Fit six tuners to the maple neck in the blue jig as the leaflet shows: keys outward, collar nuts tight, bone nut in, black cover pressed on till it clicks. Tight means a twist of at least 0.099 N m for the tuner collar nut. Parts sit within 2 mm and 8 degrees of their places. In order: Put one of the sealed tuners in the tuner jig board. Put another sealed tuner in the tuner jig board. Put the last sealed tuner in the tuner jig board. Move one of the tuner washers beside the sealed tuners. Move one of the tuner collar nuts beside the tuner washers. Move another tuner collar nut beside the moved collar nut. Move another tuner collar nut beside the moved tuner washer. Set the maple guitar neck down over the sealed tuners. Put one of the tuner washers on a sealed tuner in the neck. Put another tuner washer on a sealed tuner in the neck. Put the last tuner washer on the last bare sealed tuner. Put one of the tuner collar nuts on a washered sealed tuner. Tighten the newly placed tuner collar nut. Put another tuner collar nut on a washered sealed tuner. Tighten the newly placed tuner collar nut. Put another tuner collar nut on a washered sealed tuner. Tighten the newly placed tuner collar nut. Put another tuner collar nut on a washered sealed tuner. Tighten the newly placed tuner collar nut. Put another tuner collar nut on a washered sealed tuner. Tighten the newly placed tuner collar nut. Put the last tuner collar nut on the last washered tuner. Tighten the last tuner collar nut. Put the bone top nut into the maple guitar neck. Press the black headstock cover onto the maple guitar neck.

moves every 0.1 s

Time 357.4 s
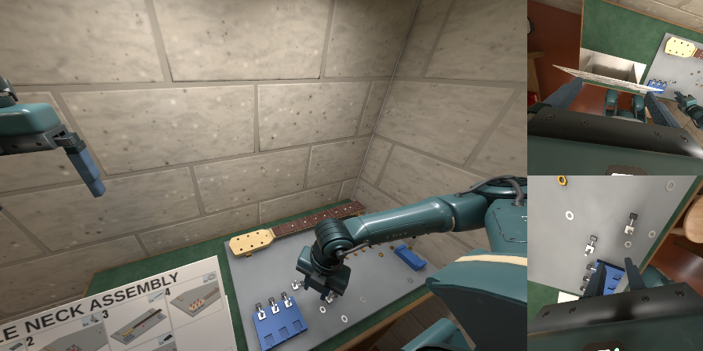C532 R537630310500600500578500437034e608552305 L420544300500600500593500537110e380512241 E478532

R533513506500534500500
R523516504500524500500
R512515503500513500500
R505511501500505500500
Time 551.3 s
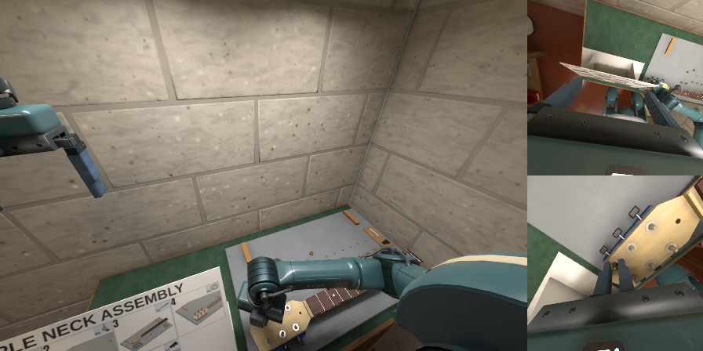C532 R500649305501600499593499462012e573599307 L420544303500600500593500538110e380511244 E478532

R499499500500515501509
R499500500500490501500
R501501501501466500500
R501501500501451500500
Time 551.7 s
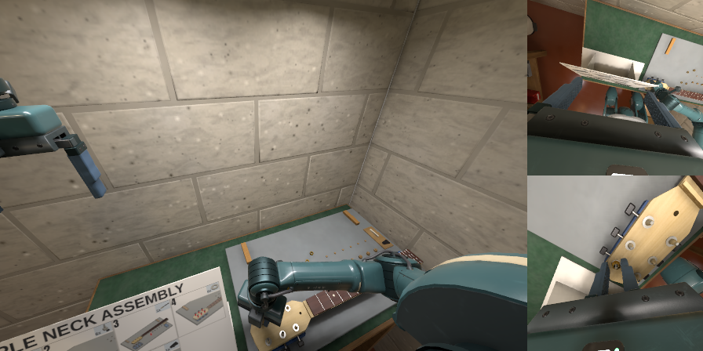C532 R499649305500600500595500468021e574599307 L420544303500600500593500538110e380511244 E478532

R501500500501443500500e500485516
R501500499501441500500
R500500499501441500500
R500500500501443499500
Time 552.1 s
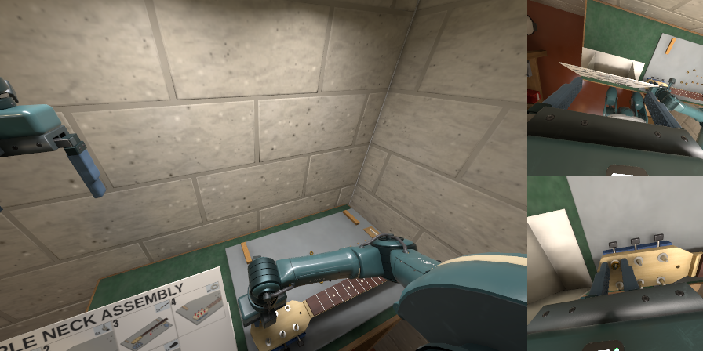C532 R499649305500600500587500549021e573592314 L420544303500600500593500538110e380511244 E478532

R501500500501442499500
R501500500501443500500e498486511
R501500500501450500500
R500500500500461500488
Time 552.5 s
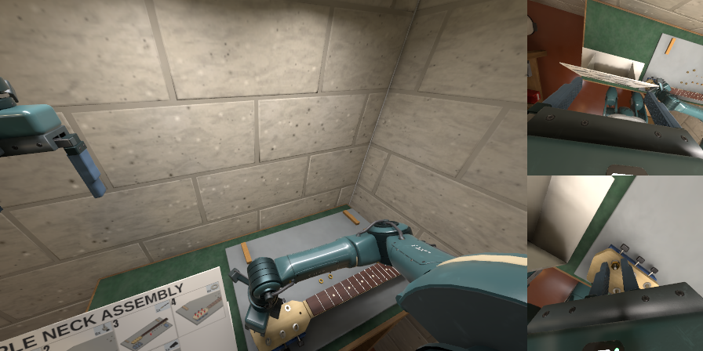C532 R499649305500600500527500596021e572586319 L421544303500600500593500538110e380511244 E478532

R500500500500485500500
R500500500500510500500
R500500499499534500495
R499500500499550500500
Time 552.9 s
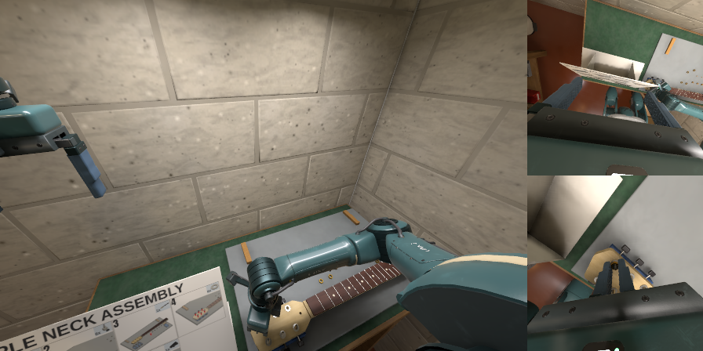C532 R499649305500600500533500594012e572586319 L420544303500600500593500538110e380511244 E478532

R499500500499557500500
R499500500499558500504e503518484
R499500500499558501500
R499500500499559501500
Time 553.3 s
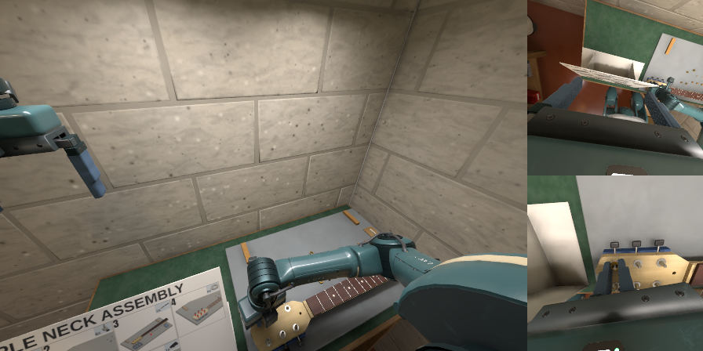C532 R500649305500600500591500540012e573593313 L420544303500600500593500538110e380511244 E478532

R498499500499559501500
R498499500499557501500
R498499501499550501500
R498499500499539501514e500513486
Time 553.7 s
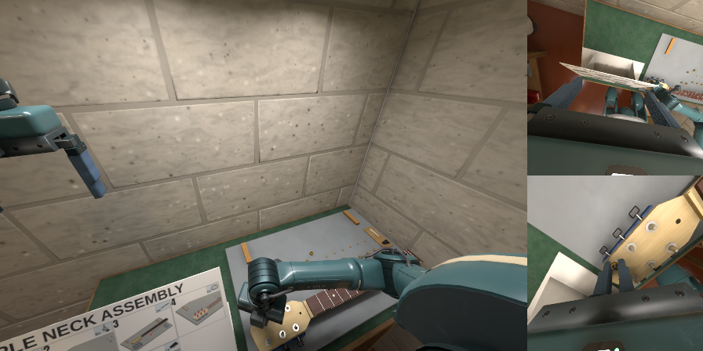C532 R500649305501600500593499463012e574599307 L420544303500600500593500538110e380511244 E478532

R499499500500515501509
R500500500500490500500
R501501501501466500500
R500501500501450500500
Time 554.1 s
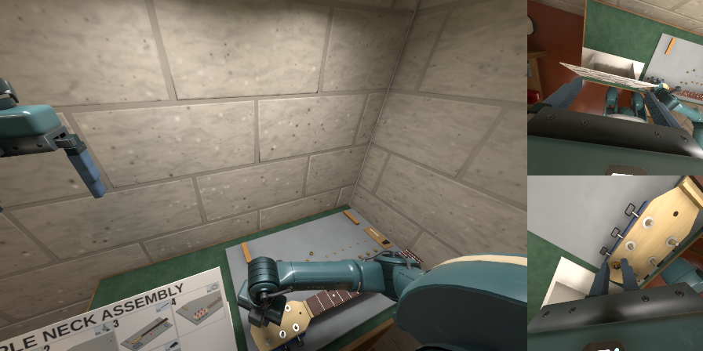C532 R499649305500600500595500468021e574598307 L420544303500600500593500538110e380511244 E478532

R500500499501443500500e500484516
R501500499501443500500
R501500500501442500500
R501500500501441499500
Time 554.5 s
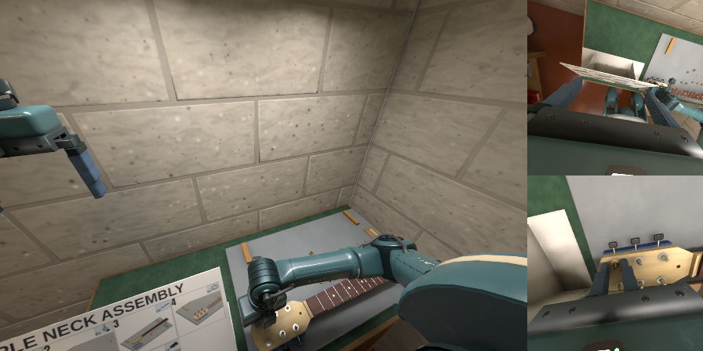C532 R499649305500600500588500548021e573592314 L421544303500600500593500538110e380511244 E478532

R501500500501442499500e497486513
R501501500501443500500
R501500500500450500500
R500500500500460500500
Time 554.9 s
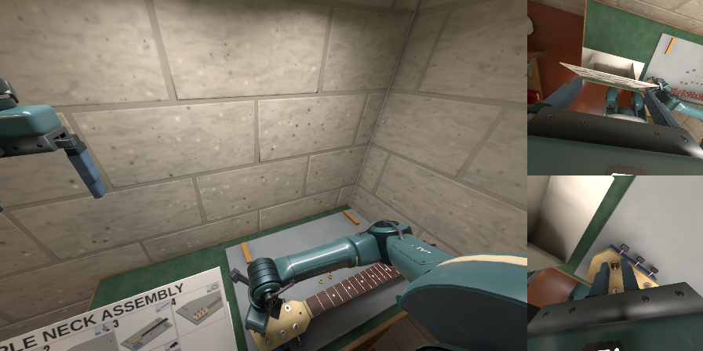C532 R500649305500600500527500596021e572585319 L420544303500600500593500538110e380511244 E478532

R500500500500477500500
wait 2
R500500500500500500500
hold
R499500500500501500488
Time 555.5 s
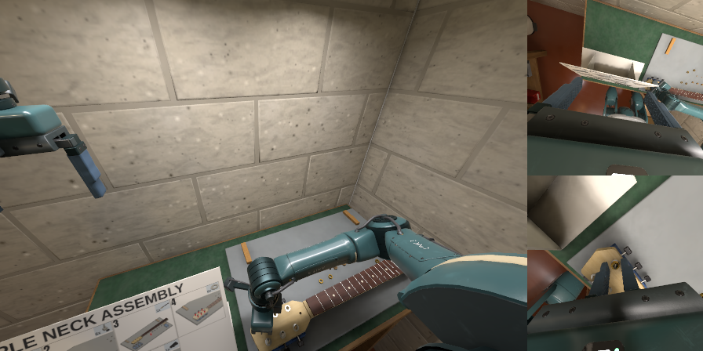C532 R499649305500600500507500600021e572584321 L420544303500600500593500538110e380511244 E478532

R499500500500508500500
R500500500500519500500
R500500499500535500500
R500500500499549500495
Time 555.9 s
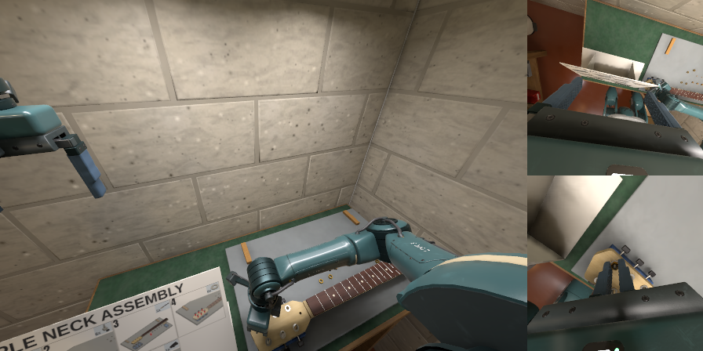C532 R499649305500600500533500594013e572586319 L420544303500600500593500538110e380511244 E478532

R499500500499557500500e504517486
R499499500499558500500
R499499500499558500504
R499499500499559501500
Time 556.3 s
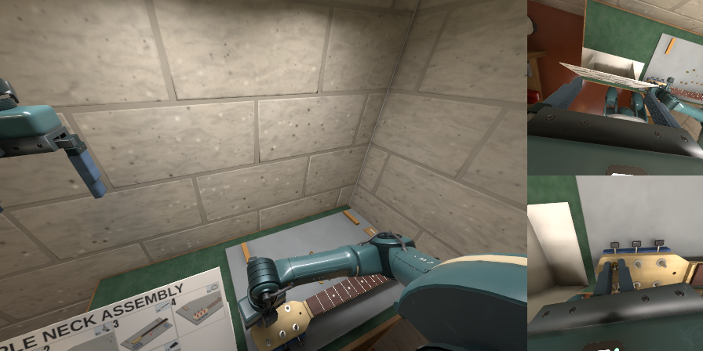C532 R500649305501600500592499540012e573592314 L420544303500600500593500538110e380511244 E478532

R498499500499559501500
R498499500499557501500e501518482
R498499500499549501500
R498499500500539501514
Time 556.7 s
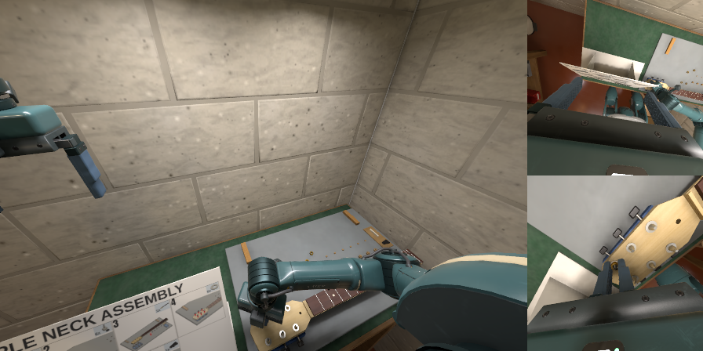C532 R500649305501600500593499463012e573599307 L420544303500600500593500538110e380511244 E478532

R498499500500515501509
R500500500500491500500
R501501500501466500500
R501501500501450500500e501486514
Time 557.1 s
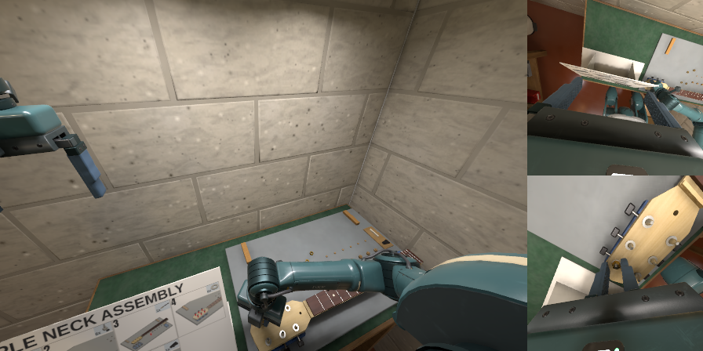C532 R499649305500600500595500468021e573598308 L420544303500600500593500538110e380511244 E478532

R501500500501443500500
R501500499501442499500
R501500499501442500500
R501500500501442500500e498485513
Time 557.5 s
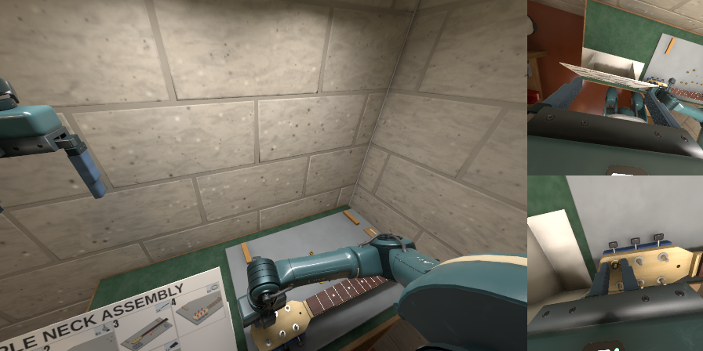C532 R499649305500600500588500548021e573591315 L420544303500600500593500538110e380511244 E478532

R501500500501442500500
R500501500501443499500
R500500500501450499500
R500500500500461500488
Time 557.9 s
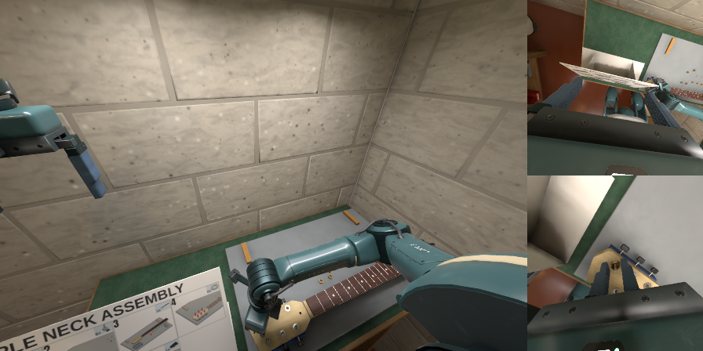C532 R499649305500600501527499596021e572585320 L420544303500600500593500538110e380511244 E478532

R501500500500485500500
R501500500499509500500
R500500500499534500500e503512491
R499500500499550500495
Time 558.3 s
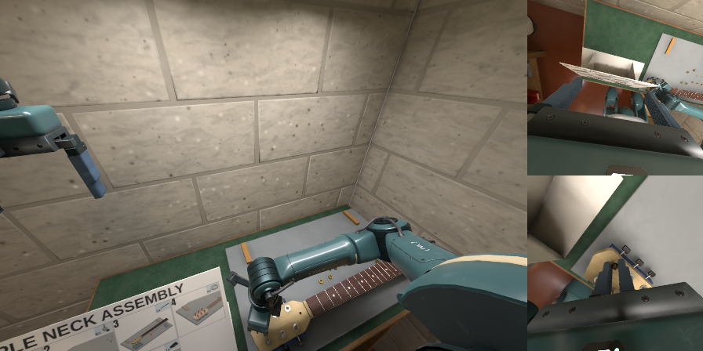C532 R499649305500600500532500595013e572586319 L420544303500600500593500538110e380511244 E478532

R499500500499557500500
R499500500499558500500
R498500500499559501504
R498499500499559501500
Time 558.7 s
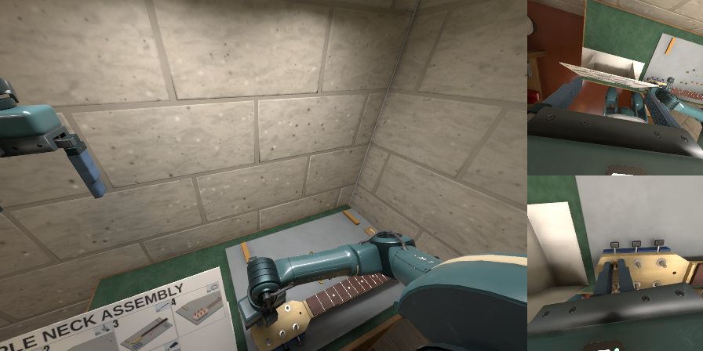C532 R500649305501600500592499540012e573592314 L420544303500600500593500538110e380511244 E478532

R498499500499559501500e502518482
R498499500499557501500
R498499500499550501500
R498499501500539501514
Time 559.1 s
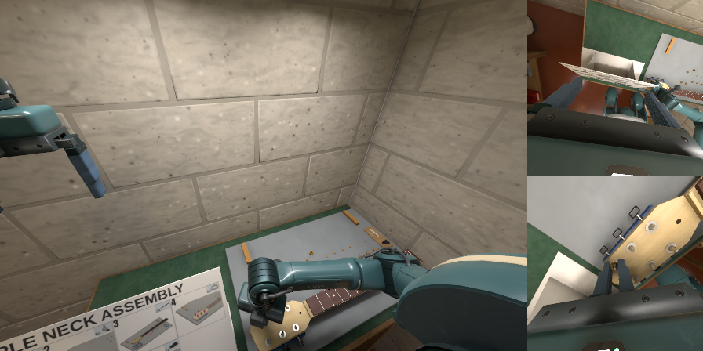C532 R500649305501600500593499463012e574599307 L420544303500600500593500538110e380511244 E478532

R499499501500515501509
R500500500500490500500
R501501499501466500500e501492509
R500501499501451500500
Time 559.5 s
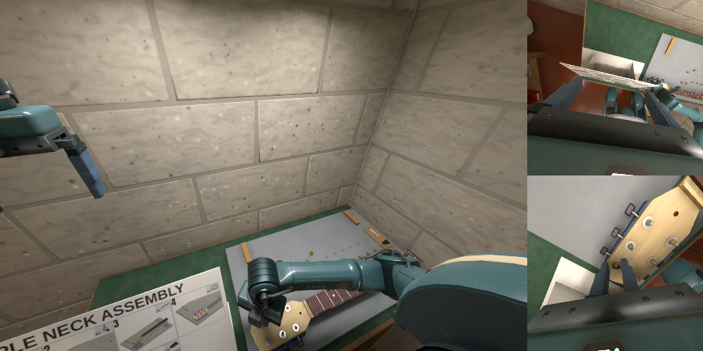C532 R499649305500600500595500469021e574598308 L420544303500600500593500538110e380511244 E478532

R501500500501444500500
R501500500501442500500
R501500500501441500500e498485514
R500500500501442499500
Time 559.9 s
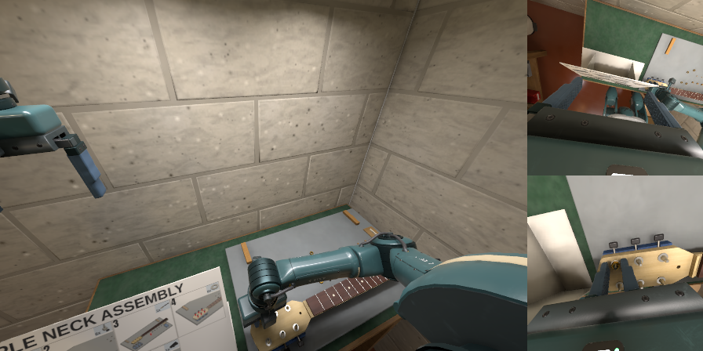C532 R499649305500600500587500549021e573591314 L420544303500600500593500538110e380511244 E478532

R501500500501442499500
R500500500501443500500
R501500500500450500500
R501500500500462500488
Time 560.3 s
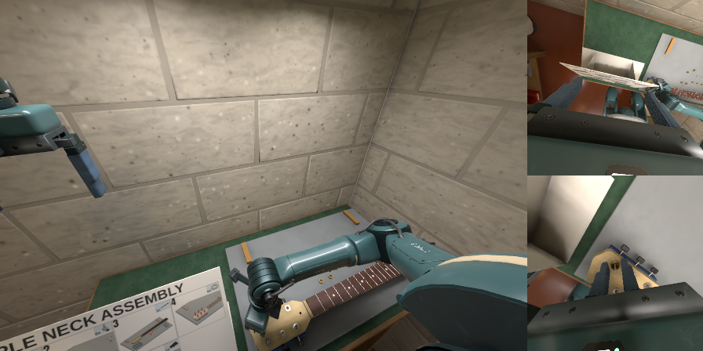C532 R499649305500600500527500596021e572585320 L420544303500600500593500538110e380511244 E478532

R500500500500485500500
R499500499500509500500
R499500500500533500500e502512491
R499500500499550500500
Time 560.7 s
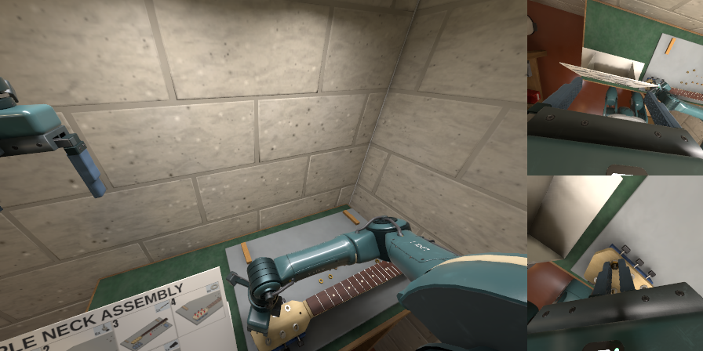C532 R499649305500600500533500595013e572585319 L420544303500600500593500538110e380511244 E478532

R499500500499557500495
R499500500499558500504
R499500500499559501500
R499499500499559501500
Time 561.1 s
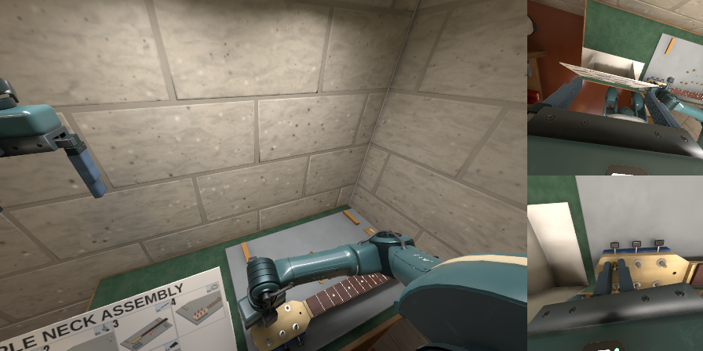C532 R499649305501600500592499540012e573592314 L420544303500600500593500538110e380511244 E478532

R498499500499558501500e502518482
R498499500499556501500
R498499500499551501500
R498499500499540501500
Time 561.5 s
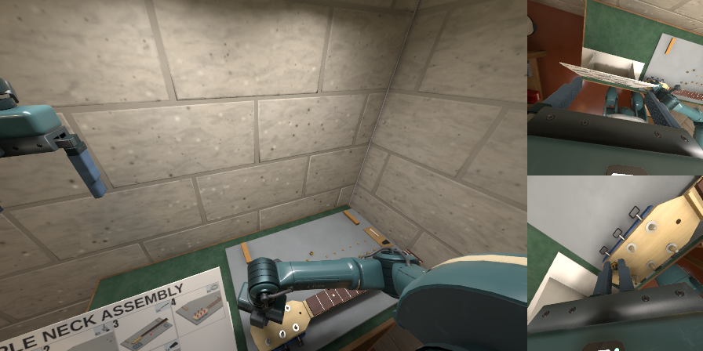C532 R500649305501600500593499462012e573599307 L420544303500600500593500538110e380511244 E478532

R498499500500523501500
hold
hold
hold
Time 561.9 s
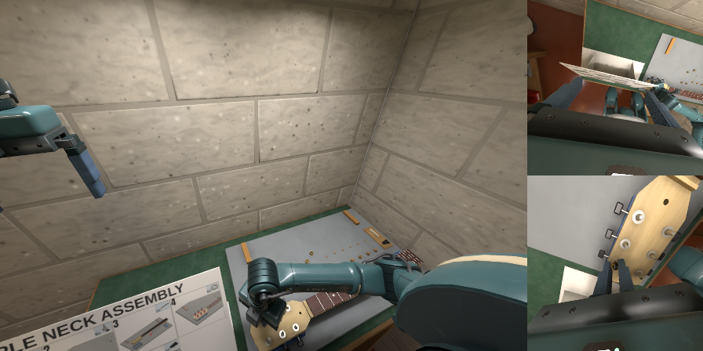C532 R500650305501600500583499444012e573600305 L420544303500600500593500538110e380511244 E478532

R499499500500491501515
R499499500500481501509
R500500500501464500500
R500501500501450500500e500487513
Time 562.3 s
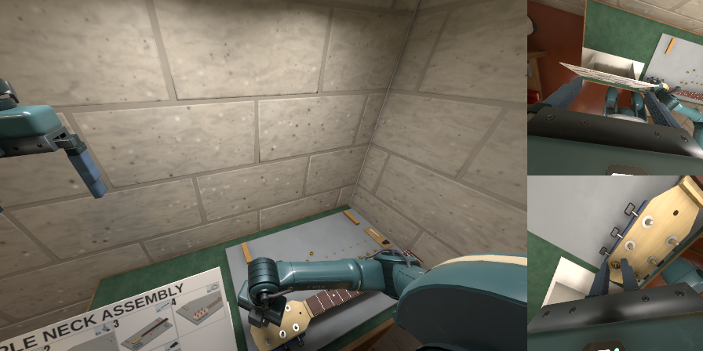C532 R499649305500600500595500468021e574598308 L420544303500600500593500538110e380511244 E478532

R501501500501443500500
R501501499501442500500
R501500499501442500500
R501500500501442499500e497485514
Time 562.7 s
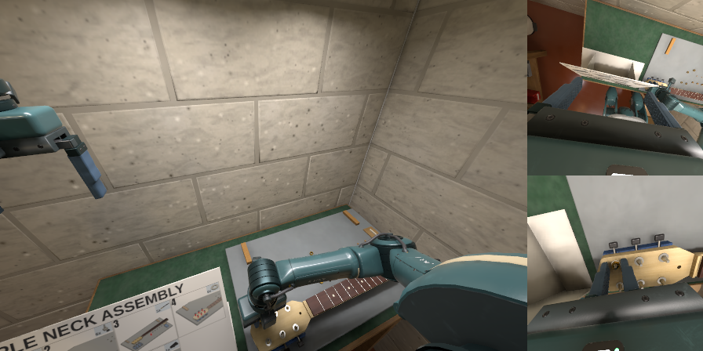C532 R499650305500600500588500548021e573591315 L420544303500600500593500538110e380511244 E478532

R501500500501442499500
R501500500501443500500
R500500500500450500500
R500500500500461500488
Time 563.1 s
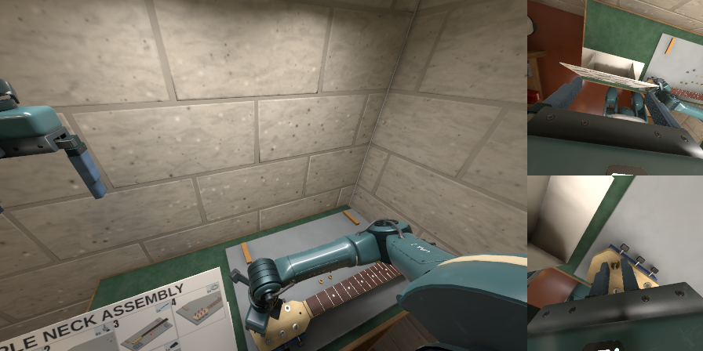C532 R499650305500600500527500596021e572585320 L420544303500600500593500538110e380511244 E478532

R500500500500485500500
R500500500500509500500
R500500500500531500500
R499500500499545500500e503515489
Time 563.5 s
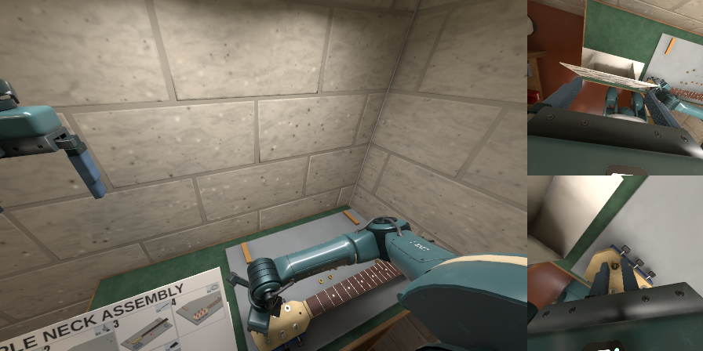C532 R499650305500600500531500595021e572585320 L420544303500600500593500538110e380511244 E478532

R499500500499551500500
R499499500499551500500
R499499500499552500500
R499499500499550500500
